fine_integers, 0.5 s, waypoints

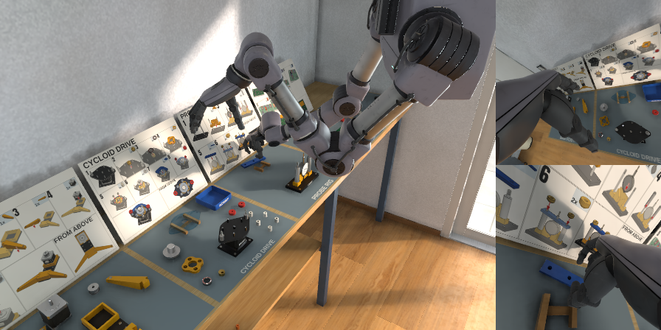R 480 -471 32, 1 0 -100, 64 -77 1, 21, tips 16 21 108, 23 71 110, 5 44 74, -11 40 66, -27 38 60. L 510 96 453, 0 0 -100, -100 0 0, 96, tips 15 12 123, 26 -105 124, 5 -106 125, -16 -106 122, -40 -102 103. Base. Camera 321 1029 911, 11 -85 -52, -99 -10 -3
47977,-47097,3171,29521,10608,66,2104,1553,2140,10810,2311,7128,10982,500,4362,7419,-1130,4001,6598,-2705,3769,6007,50957,9606,45300,-22226,22153,50,9600,1502,1197,12309,2592,-10541,12444,500,-10618,12530,-1611,-10632,12169,-3972,-10202,10319,0,0,0

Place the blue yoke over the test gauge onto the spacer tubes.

47775,-47009,1376,29510,10608,-71,2101,1553,2154,10852,2310,7097,10978,500,4365,7448,-1143,3999,6546,-2707,3771,6030,50954,9606,45304,-22225,22155,50,9600,1500,1194,12310,2592,-10540,12445,500,-10616,12531,-1611,-10632,12169,-3972,-10201,10319,13,15,0
